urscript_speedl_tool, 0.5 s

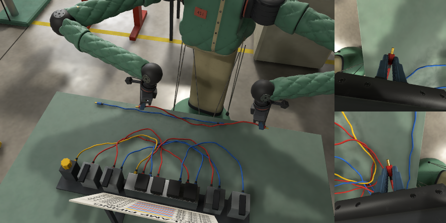R -115 983 786, -26 97 -2, -6 0 100, 12. L 418 992 682, 23 97 -11, -44 0 -90, 12. Base. Camera 1991, 0 79 61, 100 0 0

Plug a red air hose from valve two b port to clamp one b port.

speedl(in_tool([-0.070, -0.197, -0.118, 0.18, 0.00, -0.71]), a=5) # right
rq_move(255) # right
speedl(in_tool([0.012, 0.183, -0.112, -0.19, 0.00, 0.71]), a=5) # left
rq_move(255) # left
set_base([0.000, 0.000, 0.000])
